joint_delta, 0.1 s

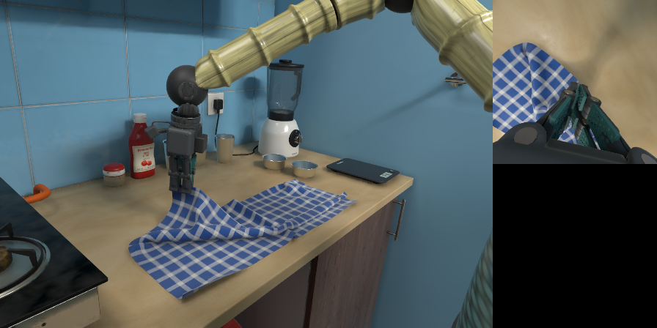R joints 133 19 40 98 -55 -56 20, 785 -74 923, 12 -1 -99, 53 -84 7, 2. Torso joints 511. Camera 177 389 1233, 63 -71 -32, -74 -67 5

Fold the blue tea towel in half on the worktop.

R546497507560460529495498 T499
